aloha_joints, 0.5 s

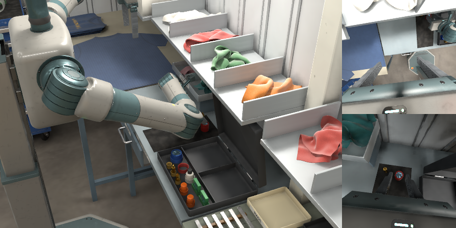R joints 59 1 -92 83 24 -82 89, 652 117 74, 57 0 -82, 0 -100 0, 47. L joints 72 70 -47 125 101 -115 55, 439 407 417, 0 0 -100, 0 -100 0, 128. Torso joints 785. Base. Camera 7 -1286 1191, 28 77 -58, 94 -35 -2
[1.260, 1.228, -0.814, 2.189, 1.761, -2.006, 0.963, 1.00, 1.035, 0.016, -1.606, 1.443, 0.427, -1.426, 1.546, 0.37, 0.785, 0.000, 0.000, 0.000]

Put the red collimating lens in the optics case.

[1.260, 1.228, -0.814, 2.188, 1.761, -2.006, 0.963, 1.00, 1.026, 0.012, -1.608, 1.409, 0.418, -1.395, 1.538, 0.37, 0.785, 0.000, 0.000, 0.000]
